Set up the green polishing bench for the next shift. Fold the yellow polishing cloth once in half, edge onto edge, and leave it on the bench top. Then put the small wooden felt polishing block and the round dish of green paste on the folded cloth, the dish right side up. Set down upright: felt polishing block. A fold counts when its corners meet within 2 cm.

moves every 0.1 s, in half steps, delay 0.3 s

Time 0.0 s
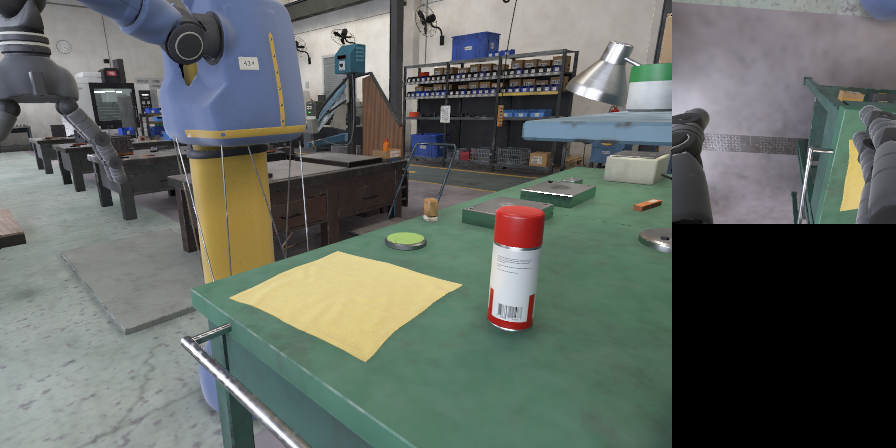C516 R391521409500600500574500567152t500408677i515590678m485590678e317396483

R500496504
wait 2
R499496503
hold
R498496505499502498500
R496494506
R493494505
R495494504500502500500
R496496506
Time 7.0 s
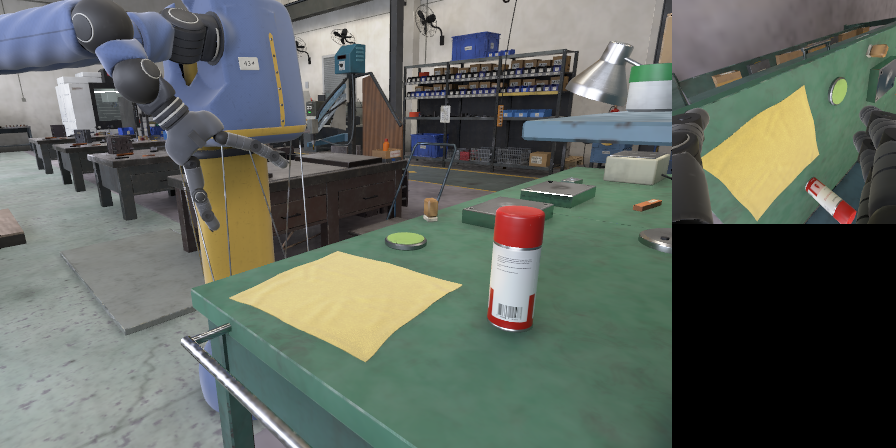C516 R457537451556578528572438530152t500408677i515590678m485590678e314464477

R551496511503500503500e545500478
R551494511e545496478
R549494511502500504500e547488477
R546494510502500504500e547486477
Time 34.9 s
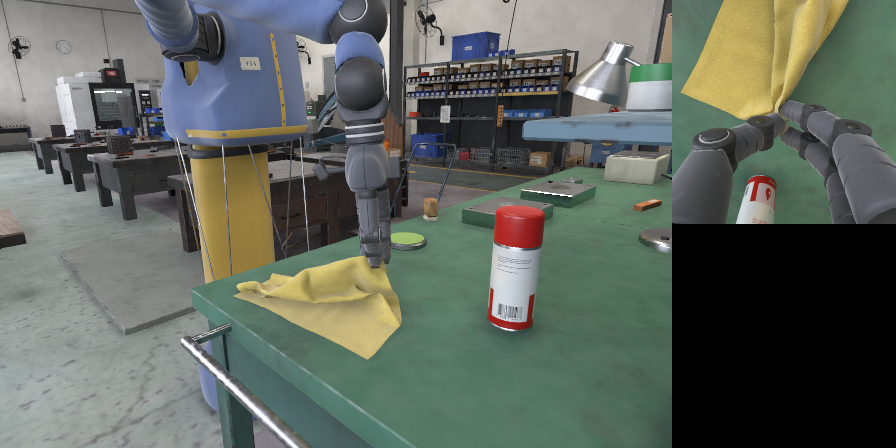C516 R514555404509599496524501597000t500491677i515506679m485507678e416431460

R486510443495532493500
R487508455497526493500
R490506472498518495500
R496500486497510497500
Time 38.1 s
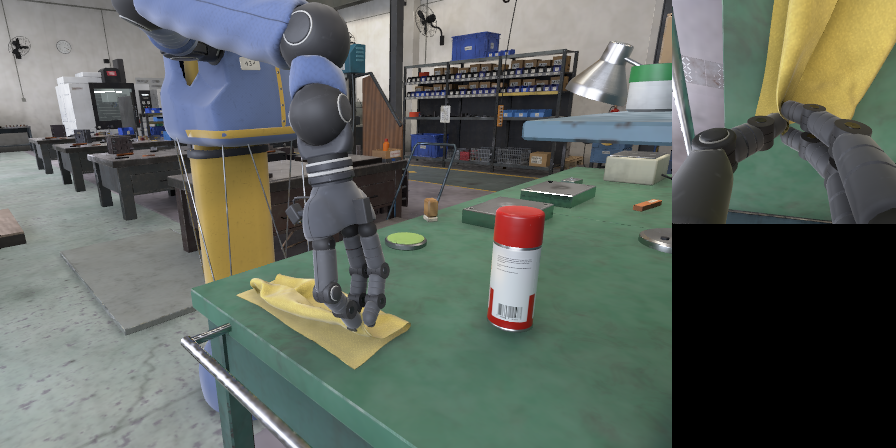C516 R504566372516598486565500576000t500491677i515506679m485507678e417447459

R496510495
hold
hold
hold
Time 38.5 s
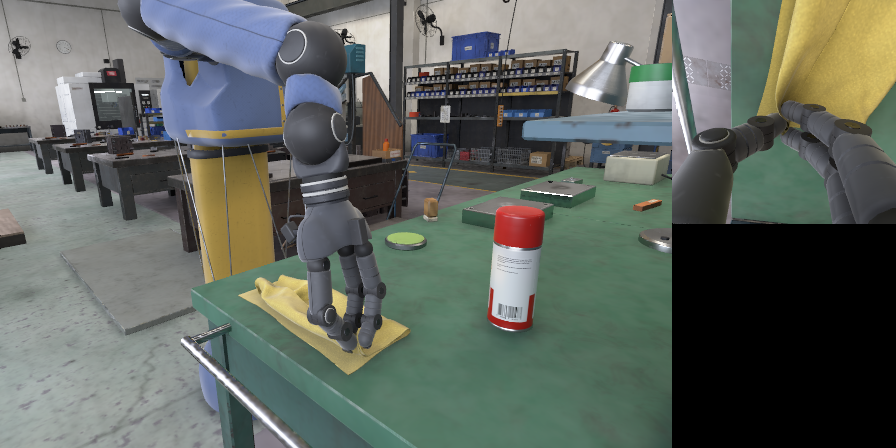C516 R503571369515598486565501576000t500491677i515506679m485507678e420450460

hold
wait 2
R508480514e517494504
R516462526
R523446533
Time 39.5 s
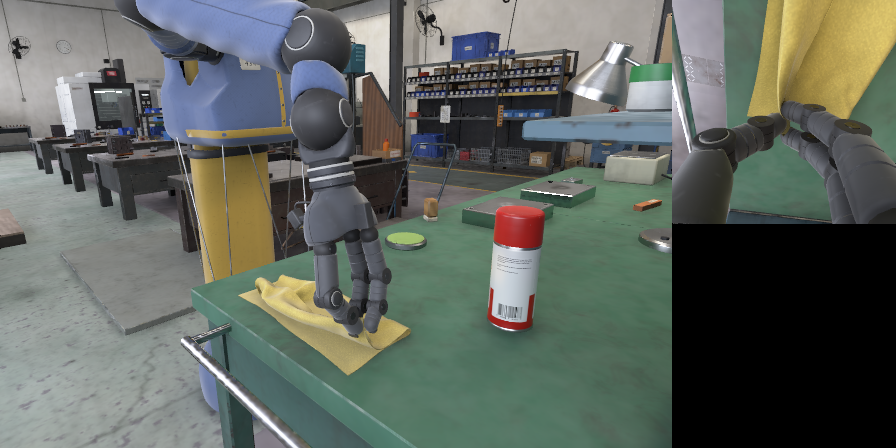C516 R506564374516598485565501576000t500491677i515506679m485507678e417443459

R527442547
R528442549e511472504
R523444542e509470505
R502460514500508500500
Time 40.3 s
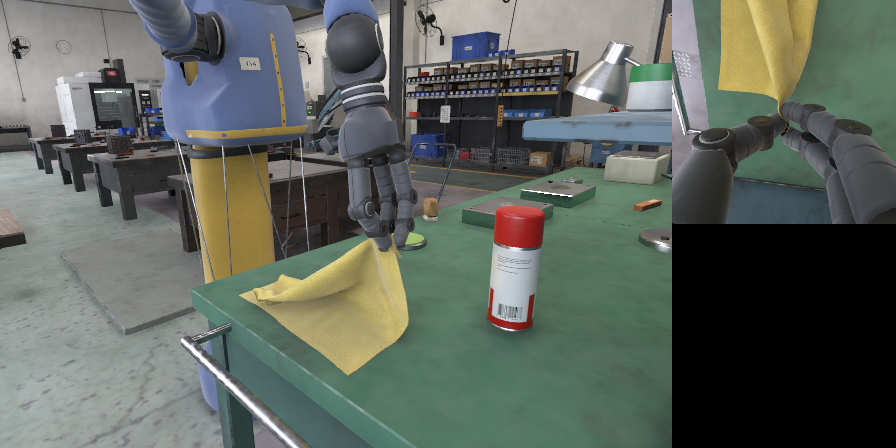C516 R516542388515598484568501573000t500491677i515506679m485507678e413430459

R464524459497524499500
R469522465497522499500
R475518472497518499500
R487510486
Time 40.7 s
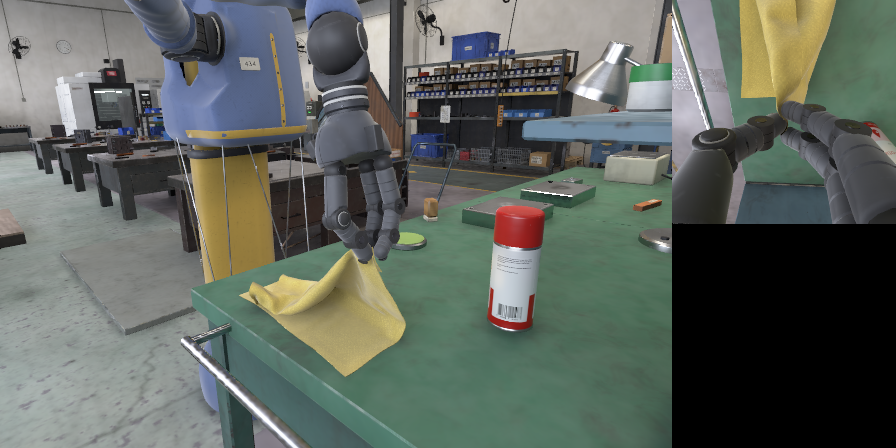C516 R508545378513598483579500561000t500491677i515506679m485507678e413435459

hold
R500494504500500500500
R500494504
hold
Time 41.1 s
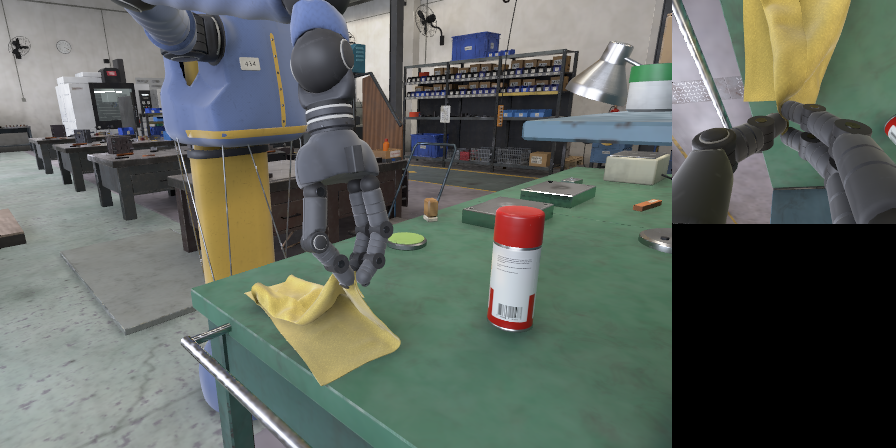C516 R503549372512597481585500553000t500491677i515506679m485507678e412437458

hold
hold
R499514498500502500500
R499532492501504502500
R497548488503506503500
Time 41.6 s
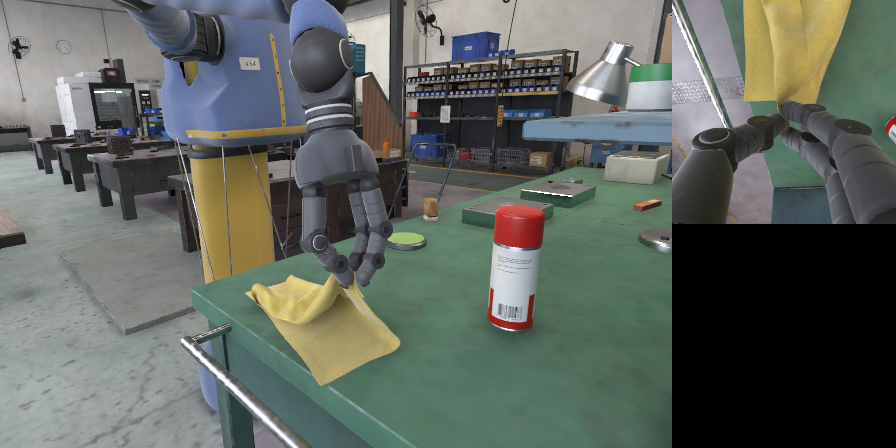C516 R503549372512597481585500553000t500491677i515506679m485507678e413437458

R496554486503508501500
R494550487
R491540489500504500500
R491532489
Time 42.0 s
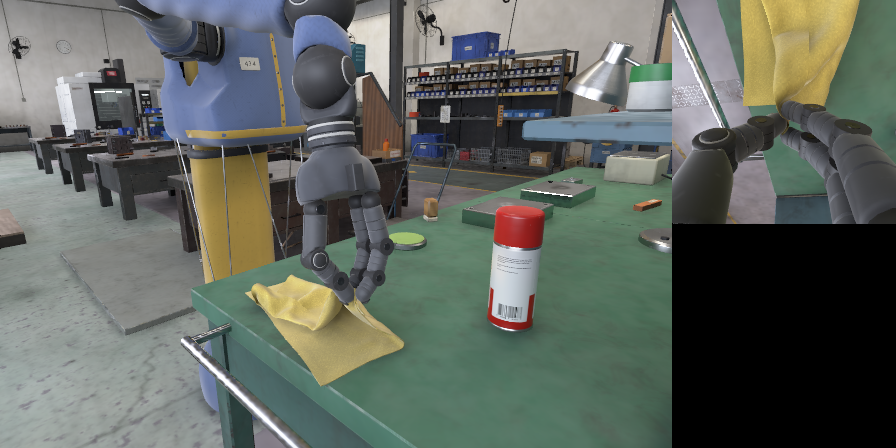C516 R503557370510598483587500550000t500491677i515506679m485507678e420445460

R493530490
R492528491
R490526493
R494512496
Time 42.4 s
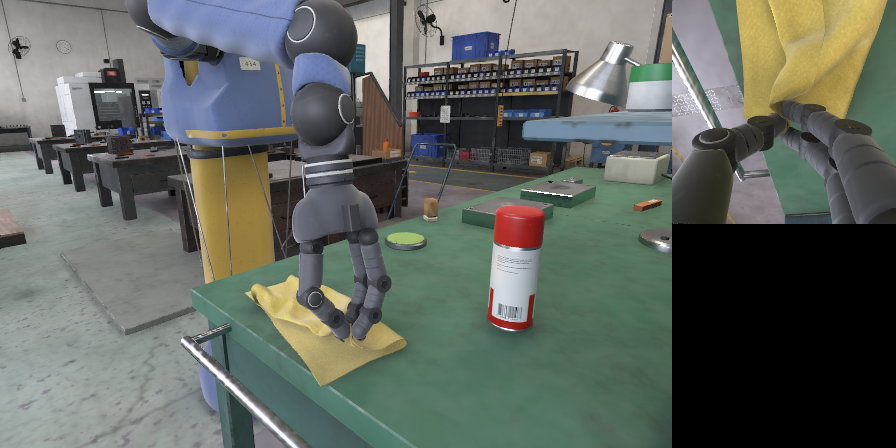C516 R501567366510598483588500548000t500491677i515506679m485507678e424451461

hold
hold
hold
hold
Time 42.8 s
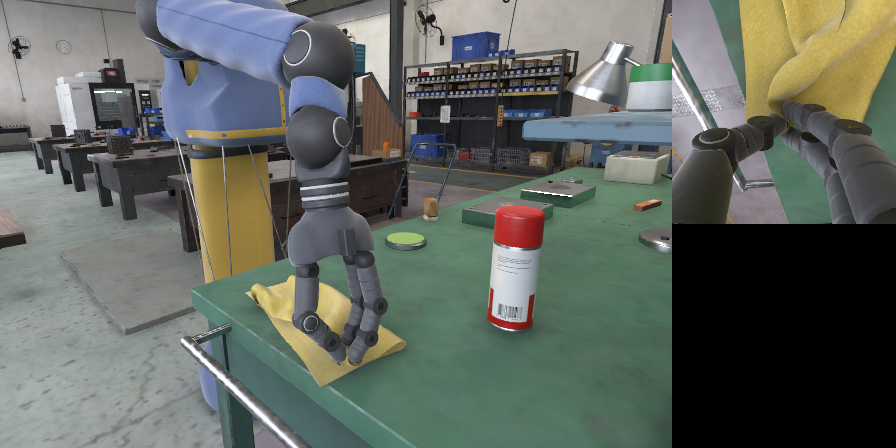C516 R500572364510598483588500548000t500491677i515506679m485507678e426454462

hold
R498498505
hold
R496496506
Re524506509
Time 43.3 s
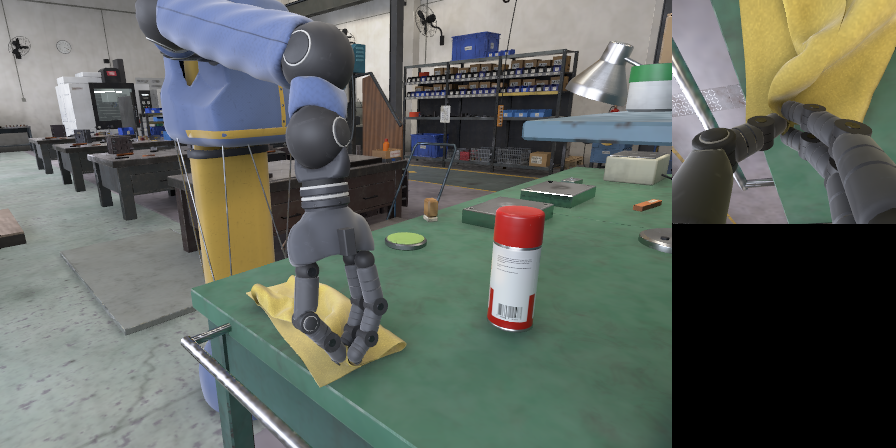C516 R500572364510598483588500548000t500491677i515506679m485507678e426454462

hold
hold
Rt500515493i500487494m500490496
Rt500507495i500494496m500496497
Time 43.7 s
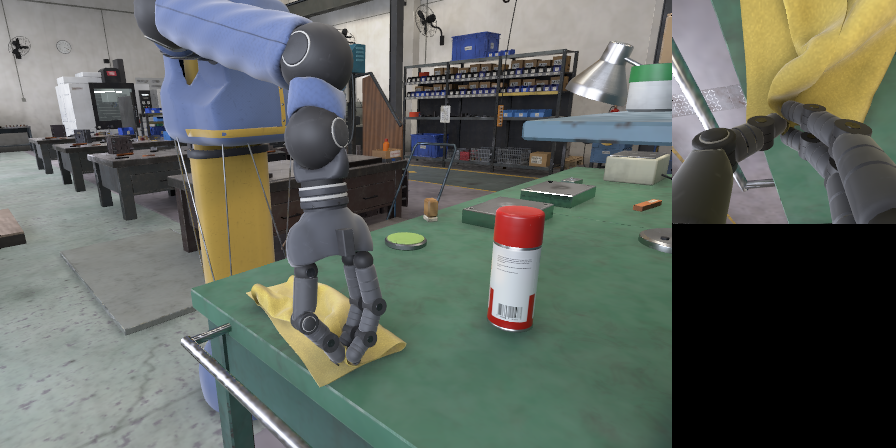C516 R500571364510598483588500548000t500491677i515506679m485507678e426453462

Rt500495498i500506498m500507499
Rt500488500i500513499m500512500
Rt500487501i500514500m500513501
hold
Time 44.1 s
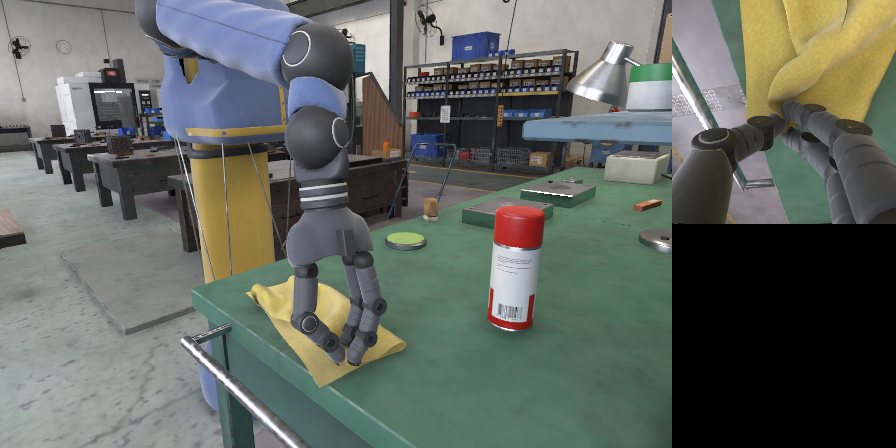C516 R500572364510598483588500548000t500491676i515507678m485508677e426453462

Rt500497500i500504500m500503500
hold
Ri500499500
hold
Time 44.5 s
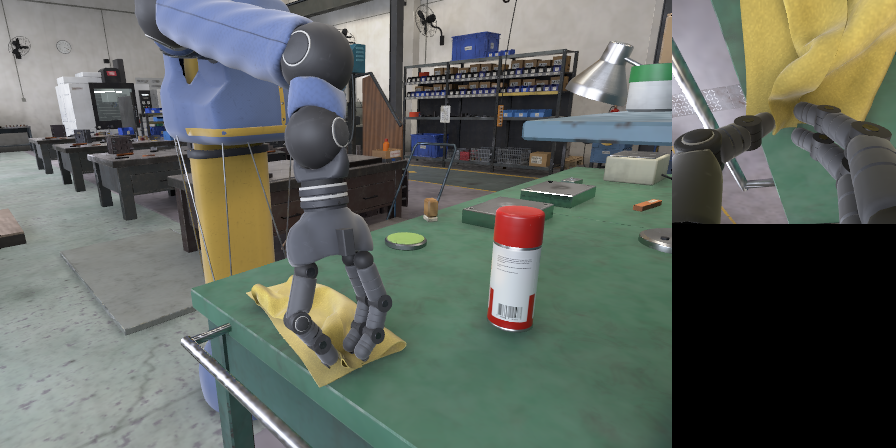C516 R500572364510598483588500548019t500479676i515520678m485520678e426453462

hold
R497476508
R495454513
R492436521
R490436533503500501500
R492450556508500503500
R495472579512498503500
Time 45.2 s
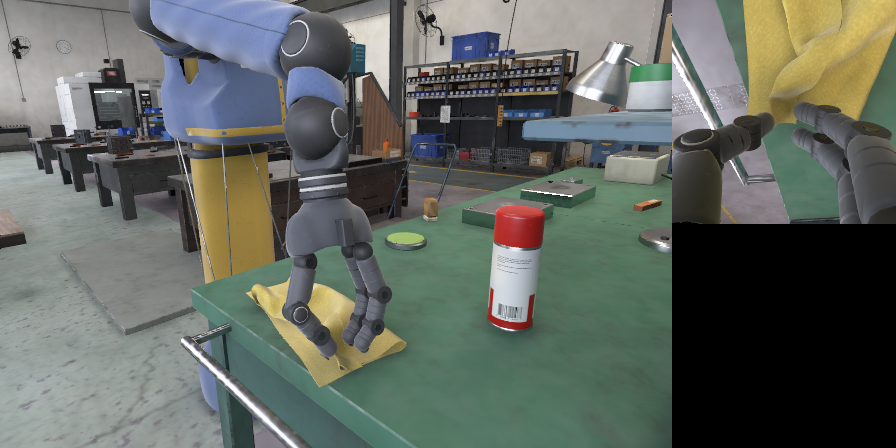C516 R499566366510598482588500548019t500479676i515519678m485520678e419447460

R496492596515498504500
R496502606517498504500e483498496
R495506609518500505500e488502497
R496506605518500505500e493506499
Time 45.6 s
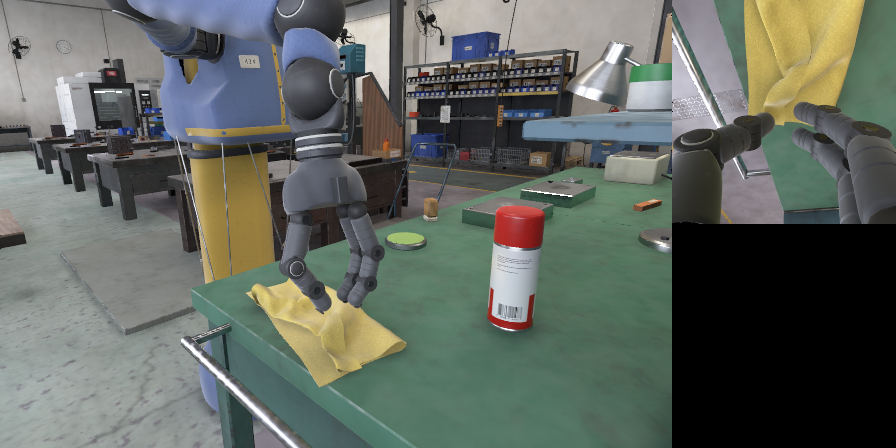C516 R498558379508599487588499548019t500479676i515519678m485520678e410442458

R497508587515498504500
R500500559512498501500
R499504533
R499500513
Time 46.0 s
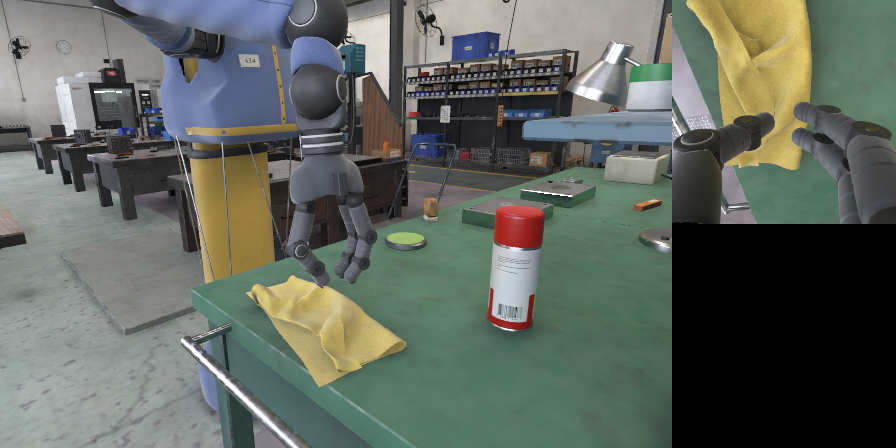C516 R497559400505600498588496548019t500479676i515519678m485520678e404441457

hold
hold
hold
hold
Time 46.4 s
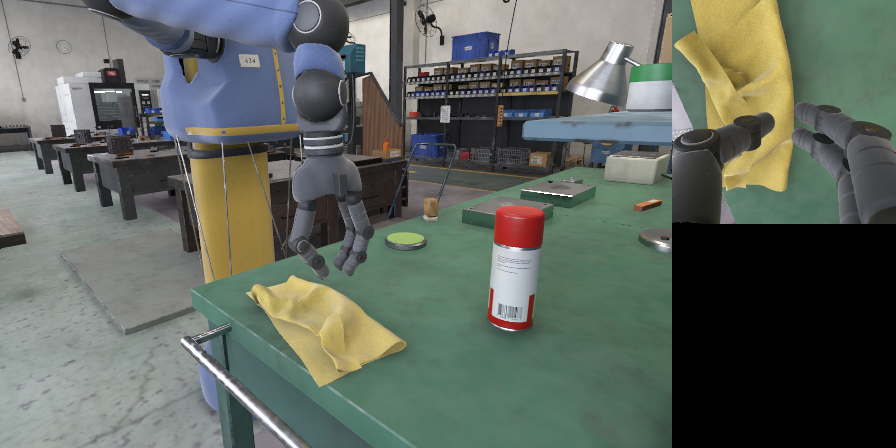C516 R497560406505600502587495549019t500479676i515519678m485520678e403441457

R501496502
hold
R501496502
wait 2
R499502492498500501500
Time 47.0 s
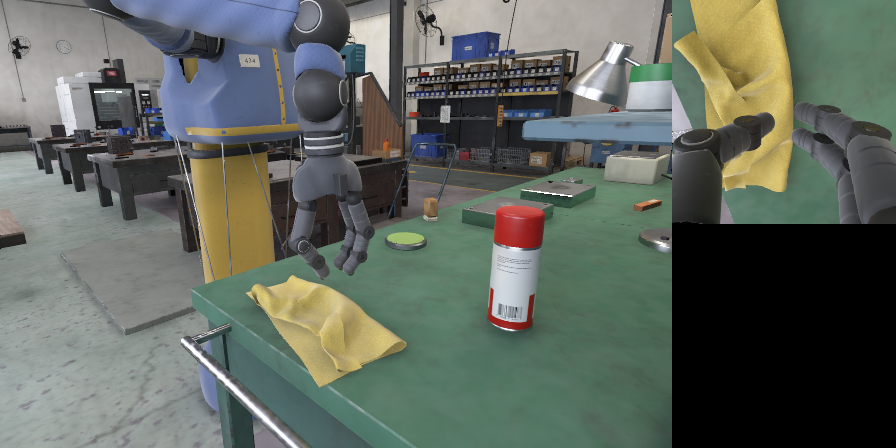C516 R498560406505600502587495549019t500479676i515519678m485520678e404441457

R497508479499502503500
R497516469497502503500
R499518463497500503500
R496516467497500503500
R498510475497502503500
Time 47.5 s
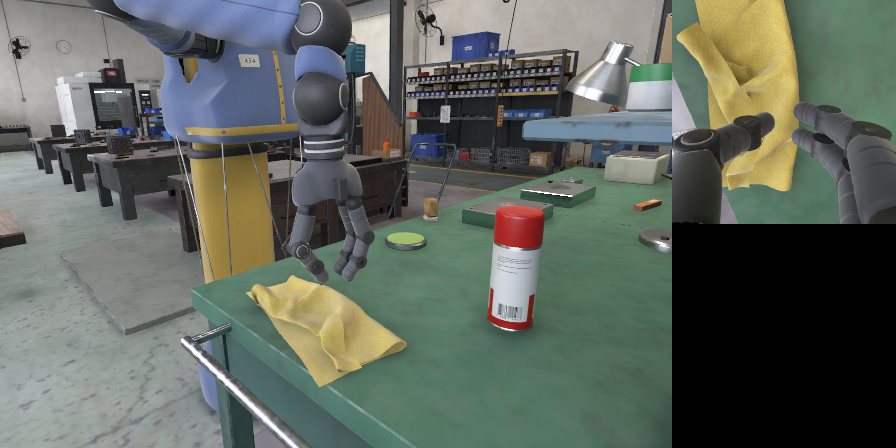C516 R497562401504600501588496548019t500479676i515519678m485520678e407443457

R497504488
R499498498
hold
hold
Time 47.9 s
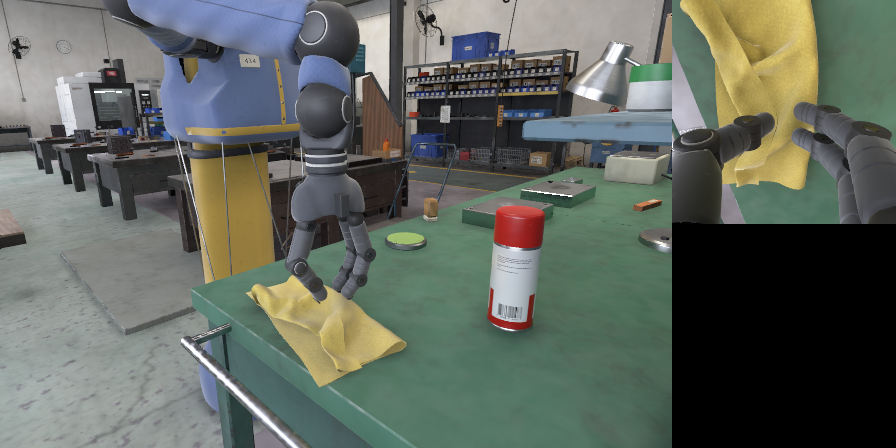C516 R496565395501600501588498547019t500479676i515519678m485520678e413445458

hold
hold
R502512504
R502526504
R500528504
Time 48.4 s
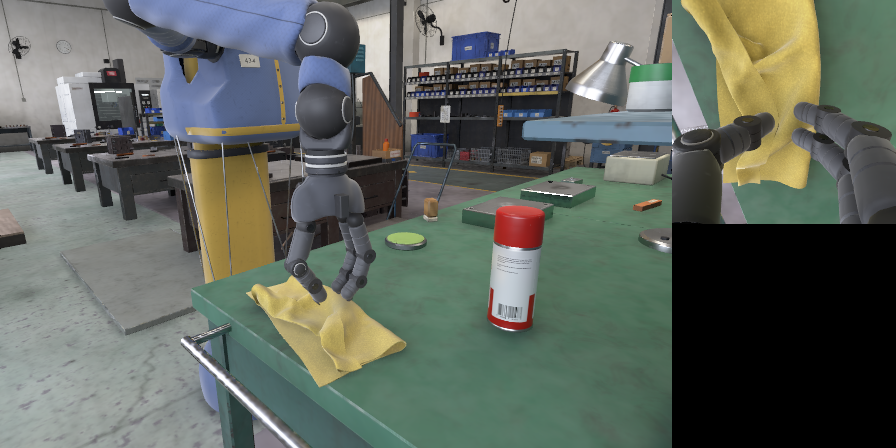C516 R496565395501600500588499547019t500479676i515519678m485520678e413445458

R499522503
R499518503
R500512504
R500504504
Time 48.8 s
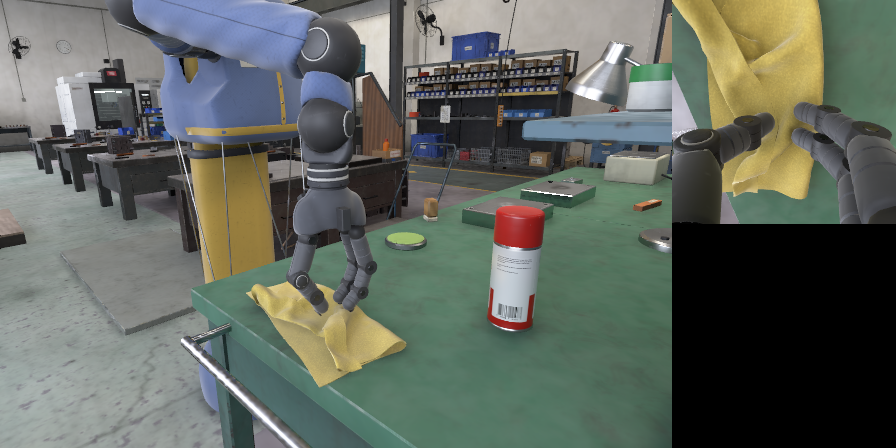C516 R497571395501600500588499547019t500479676i515519678m485520678e415448459

hold
R499500503
hold
Rt500495500i500504500m500504500
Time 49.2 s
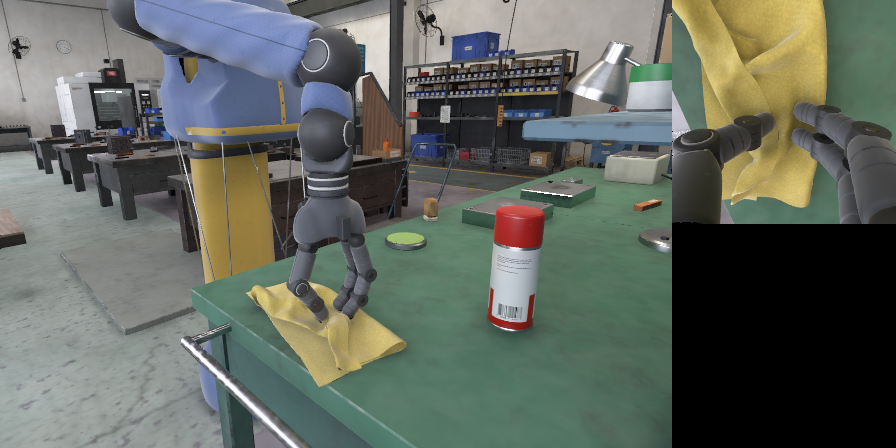C516 R497573395501600500588499547018t500479676i515519678m485520678e415450459

R496500502t500485500i500513500m500512500
R494500501t500480500i500515500m500515500
R491498500t500480501i500513500
R490498498t500485501i500509500m500508500
R490498498i500507501
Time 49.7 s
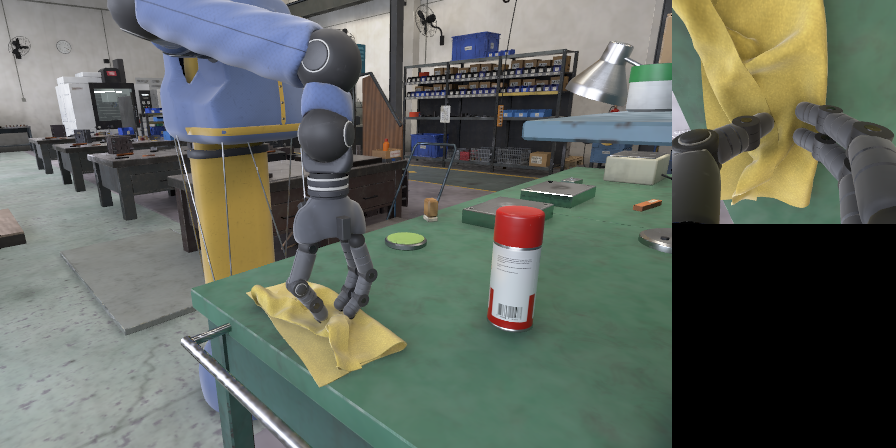C516 R496573395501600500588499547031t500473675i515526678m485526678e415450459

R491498500t500501500i500499500m500498500
R491498500t500510499i500492499m500492499
R491498500t500517497i500487498m500488498
Rt500515497i500488498m500489498
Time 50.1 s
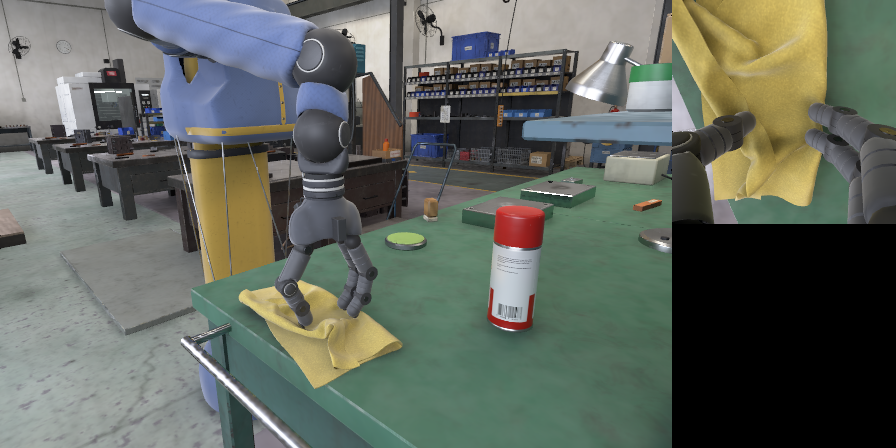C516 R495573394501600500588499547056t500457676i515536678m485535678e414450459

R499498503
Rt500503501i500496500m500496500
Rt500499502i500499501m500499501
Rt500498502
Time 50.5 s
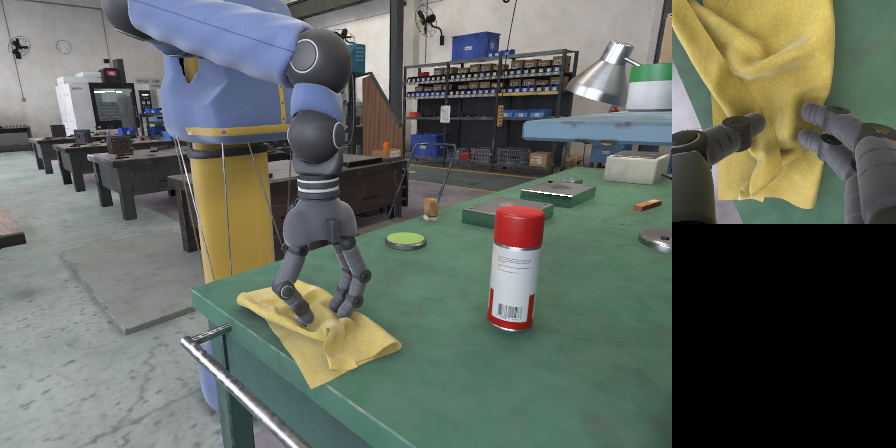C516 R493574393501600500588499547028t500473673i515524676m485524676e413450459

hold
Rt500498501i500500501m500500501
hold
Rt500498501i500501501m500501501
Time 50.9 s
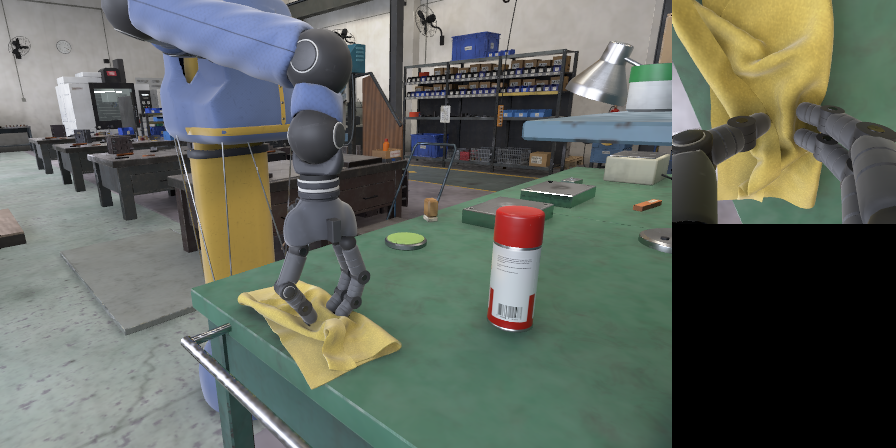C516 R493574393501600500588499547026t500474675i515522677m485522677e413450459

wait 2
R502498505t500495501i500504500m500504500
R504498509t500487502i500515501m500514501
R506498513t500480501i500523500m500522500
R506500513t500481501i500522500m500521500
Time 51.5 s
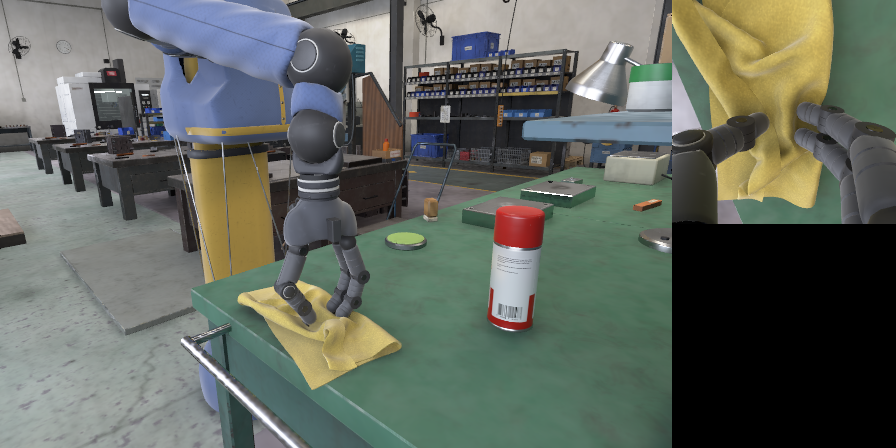C516 R493573393501600500588499547028t500473675i515523678m485523678e413450459

R505500511t500484500i500518499
R505500511t500488500i500514500
R505500511t500491500i500503500
R506498513i500498500
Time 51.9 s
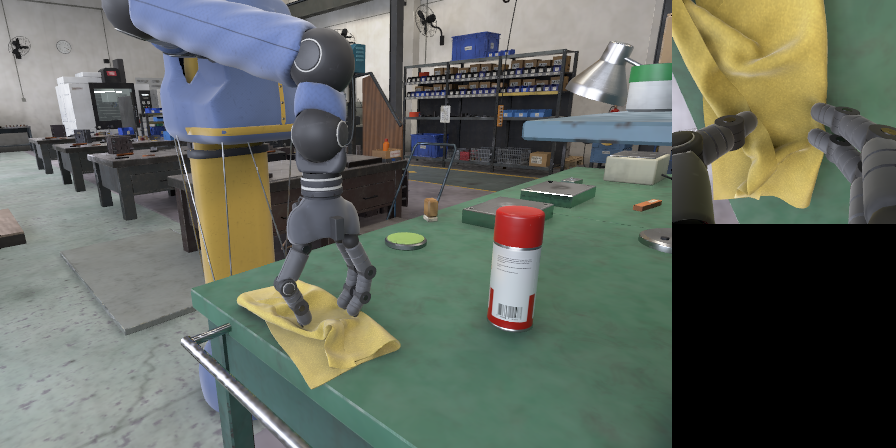C516 R495573395501600500588499547066t500455676i515544678m485544678e413450459

R506498513t500503500m500497500
R507498510t500517499i500490500m500489499
R507498510t500502500i500498500m500501500
R507498512t500504500i500496500m500496500
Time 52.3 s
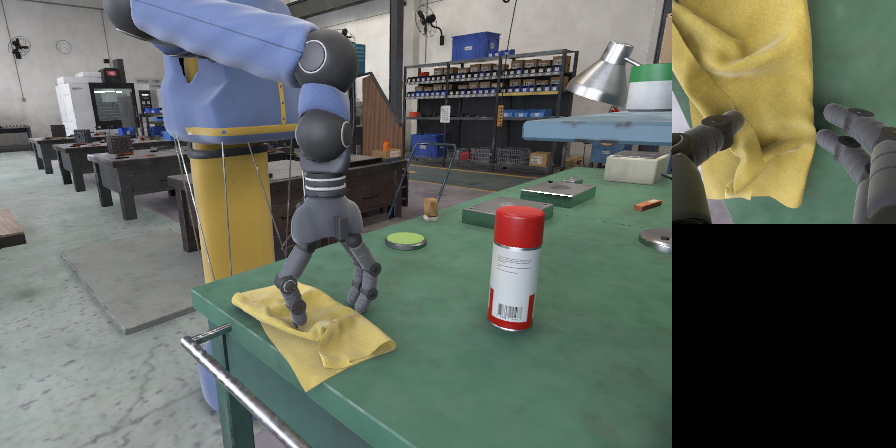C516 R496573396501600500588499547081t500445676i515550678m485548678e413450459

Rt500512499i500489499m500489499
R501498506t500518498i500486498m500484498
Rt500511499i500491499m500491499
Rt500505500i500494500m500494500
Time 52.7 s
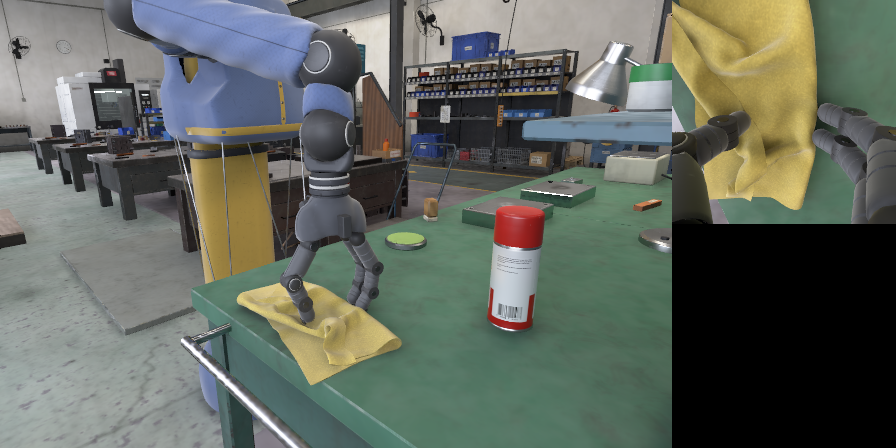C516 R498573398501600500588499547069t500452676i515545678m485543678e414450459

hold
Rt500500501
R500484504t500505500i500495500m500495500
R500464504
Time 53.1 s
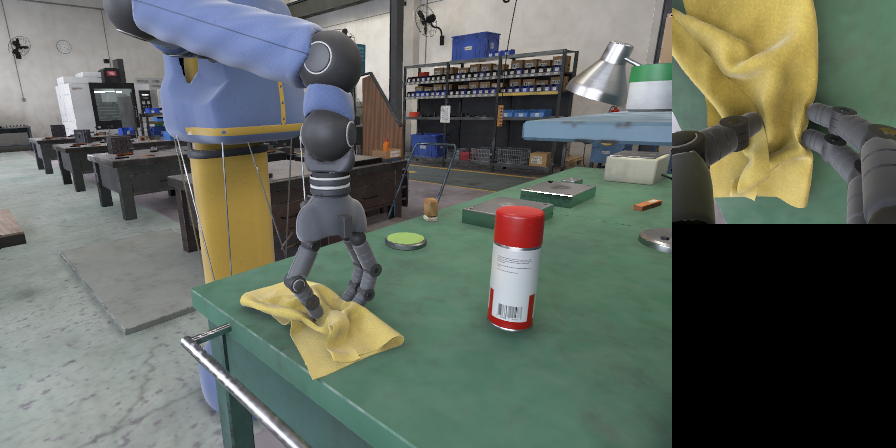C516 R497574398501600500588499547042t500466675i515533677m485530677e413450459

R497446503t500503500i500497500m500497500
R491436504t500495501i500505501m500507501e494466496
R473446508500492500500m500508501e478458494
R455460511500482500500
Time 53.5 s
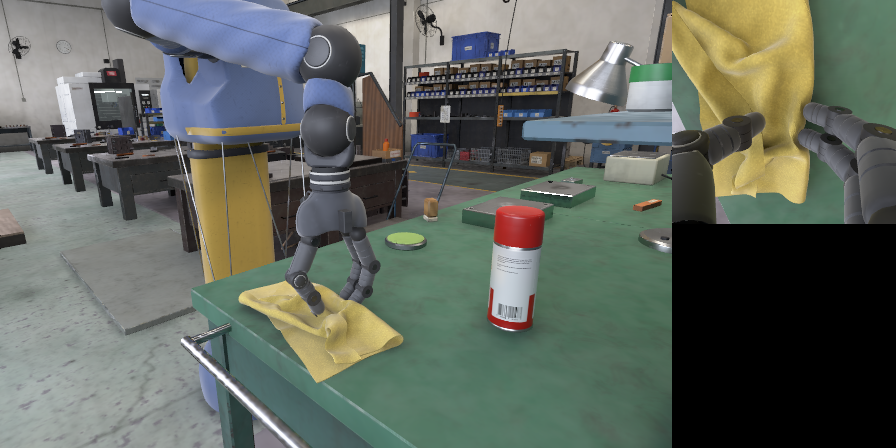C516 R498569398501600500588499547034t500471675i515528677m485525677e411446458

R437474515502474499500
R421488519503468501500
R413490521503466501500
R414490523501466502500
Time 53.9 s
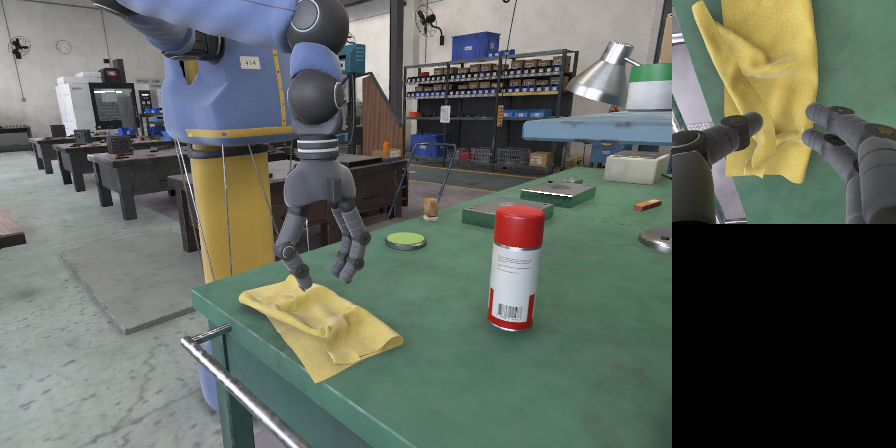C516 R491559400502600499584499555045t500465676i515533678m485532678e400438456

R427490519500472500500e436488499
R446492515502478499500e457488501
R470492511503488501500e478498501
R489494505501496502500e500506500
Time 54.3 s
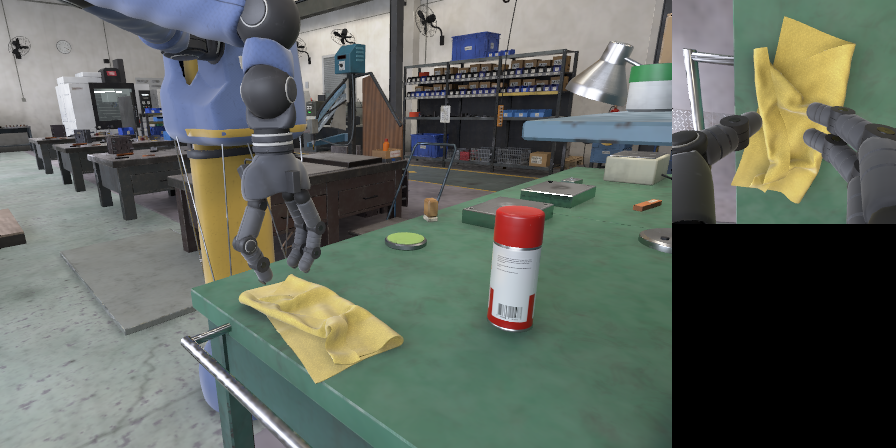C516 R473558404501600500567499574045t500465676i515533678m485533678e382434456

R501496502e506506499
Re511506500
R499496503
hold
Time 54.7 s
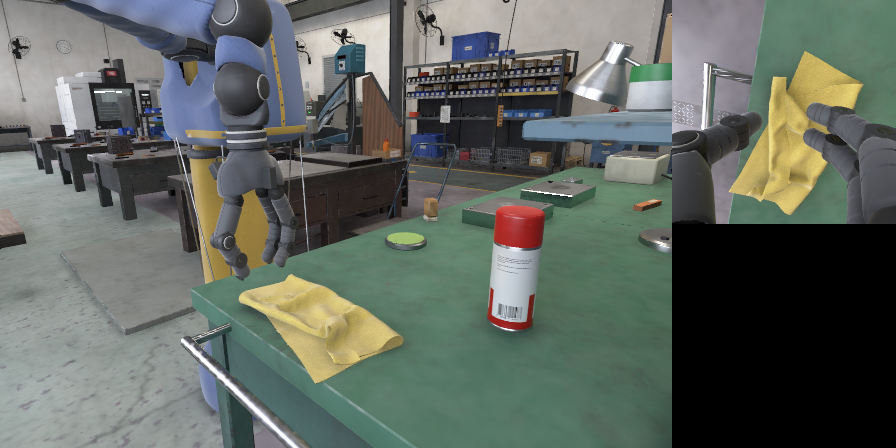C516 R467557405502600501561498579045t500465676i515533678m485533678e378433456

Rt500501500i500499500m500499500
R514500503500506500500t500510500i500490500m500491500
R532504499500512500500t500511500i500488500m500489500
R559508496498522501500t500512500i500488500m500489500
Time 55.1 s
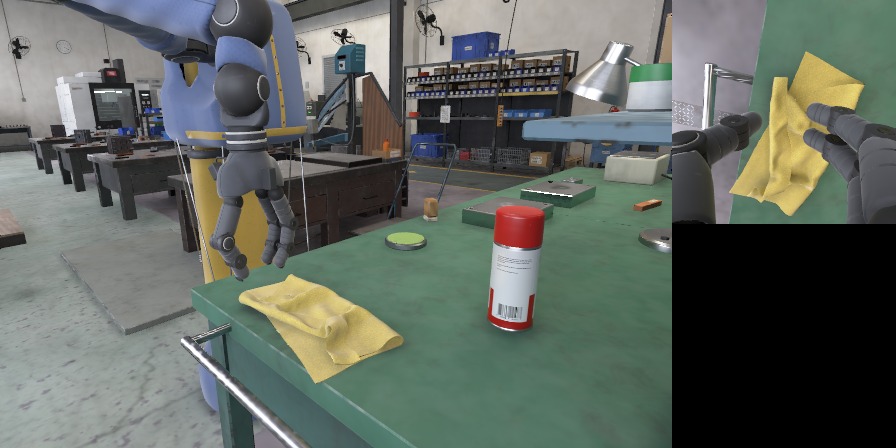C516 R467557405501600501562498579045t500465676i515533678m485533678e378433456

R580514493498530501500t500512500i500488500m500488500
R590518496498534501500t500502500i500499500m500499500
R585518495498536501500t500509497i500492498m500493498
R564526496498526501500t500504500i500495500m500496500
